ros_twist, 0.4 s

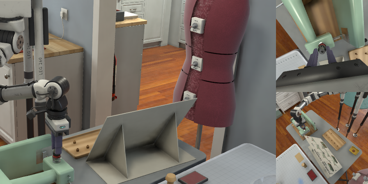R 780 70 164, 0 -1 -100, -100 -8 0, 28. Base. Camera 2052 -250 901, -84 41 -37, 41 91 7

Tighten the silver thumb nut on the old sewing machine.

twist: {linear: {x: 0.000, y: 0.000, z: 0.000}, angular: {x: 0.00, y: 0.00, z: 0.01}}
gripper: {position: 0.022}
cmd_vel: {linear: {x: 0.000, y: 0.000}, angular: {z: 0.000}}
